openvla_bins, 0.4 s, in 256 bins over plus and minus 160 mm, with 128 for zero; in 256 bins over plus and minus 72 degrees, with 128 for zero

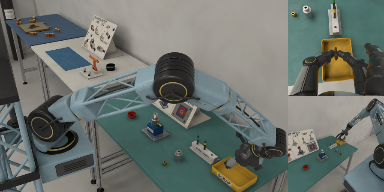R 384 292 1252, -27 47 84, 89 -22 40, 4, tips 0 -15 175, 30 95 176, 0 12 178, -30 94 176. Camera 1734, 0 -88 -48

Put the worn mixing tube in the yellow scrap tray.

127 140 135 128 128 128 0 128 128 128 128 128 128 128 128 128 128 128 128
